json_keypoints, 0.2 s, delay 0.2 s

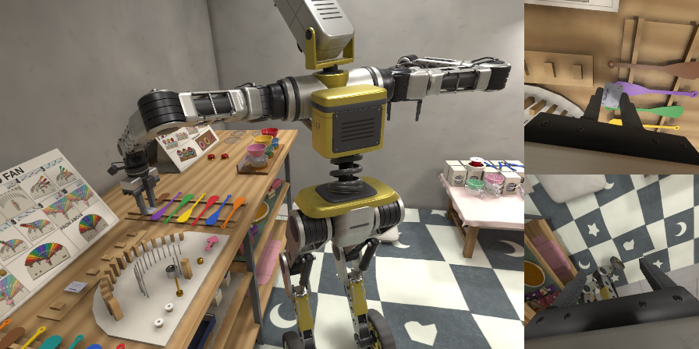R 265 -420 166, 0 0 -100, -60 -80 0, 95. L 107 596 64, 0 1 -100, 79 -61 0, 30. Base. Camera -824 395 552, 89 -17 -43, -23 -97 -9
{"right": {"points": [265.0, -419.9, 286.3, 299.7, -374.6, 166.2, 231.1, -466.4, 166.4]}, "left": {"points": [106.7, 594.6, 184.0, 127.0, 580.2, 64.0, 87.1, 610.9, 64.1]}, "base": [0.0, 0.0, 0.000]}

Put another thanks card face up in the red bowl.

{"right": {"points": [265.1, -419.9, 286.4, 299.8, -374.5, 166.3, 231.2, -466.3, 166.4]}, "left": {"points": [174.1, 518.0, 197.6, 189.8, 500.8, 77.7, 159.4, 535.9, 77.6]}}
